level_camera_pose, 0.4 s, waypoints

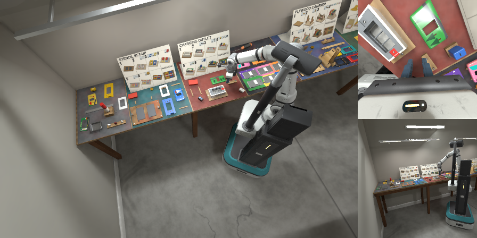R 284 1158 884, 0 100 1, 28 -1 96, 25. Base. Camera 1226, -8 90 43, 100 9 0
R571789471500600501528499596025 B500500500

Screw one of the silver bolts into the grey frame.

R577794476500600501470499595025
